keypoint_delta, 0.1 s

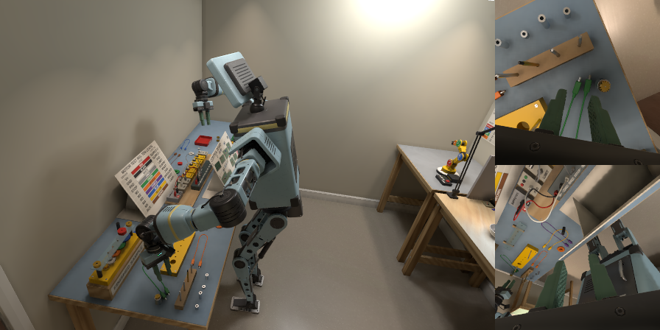R -194 587 1486, 21 91 -37, 70 12 70, 30. L -246 892 694, 21 97 -14, -72 6 -69, 30. Base. Camera 995, 4 49 87, 100 -8 0

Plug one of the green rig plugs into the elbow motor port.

L499503500 B500500500
